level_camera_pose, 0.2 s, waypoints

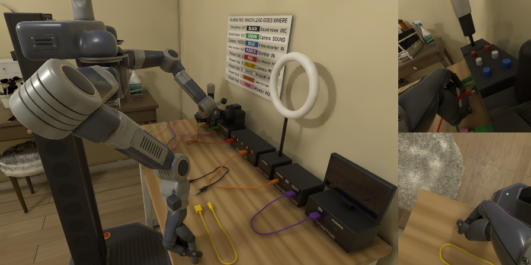R -3 542 423, 69 71 -16, -72 64 -25, 0, tips 30 55 118, 19 39 120, 6 45 63, -10 43 56, -22 42 51. L 50 539 1243, 22 94 26, 40 15 -91, 1, tips 18 -34 106, 19 -56 108, 7 -45 63, -10 -42 56, -22 -42 51. Base. Camera 567, 0 43 91, 100 0 0
R499635356569571484428564475000t500500500i500500500m500500500r500500500l500500500 L513635561522594526540515409001t500500500i500500500m500500500r500500500l500500500 B500500500

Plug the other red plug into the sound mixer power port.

Rt492522487i506476482r499500499l501500501 L513635561522594526540515409000t501489495i501510494
